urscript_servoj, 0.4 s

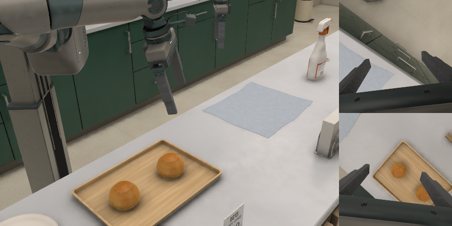R joints -5 111 12 114 -70 73 -141, 495 -493 272, 23 9 -97, -19 -97 -13, 128. L joints 90 30 -77 82 -92 103 -129, 691 193 193, 0 0 -100, 0 100 0, 128. Torso joints 740. Camera 495 -1360 703, -2 87 -49, 100 1 -4
servoj([-0.0956, 1.9337, 0.2122, 1.9880, -1.2224, 1.2752, -2.4652]) # right
rq_move(0) # right
servoj([1.5621, 0.5308, -1.3357, 1.4287, -1.6125, 1.7971, -2.2489]) # left
rq_move(0) # left
set_torso([0.740])

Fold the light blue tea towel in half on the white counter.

servoj([0.1399, 1.7521, 0.0382, 1.9296, -1.2933, 1.3211, -2.5286]) # right
servoj([1.5635, 0.5304, -1.3355, 1.4272, -1.6121, 1.7984, -2.2499]) # left
set_torso([0.739])
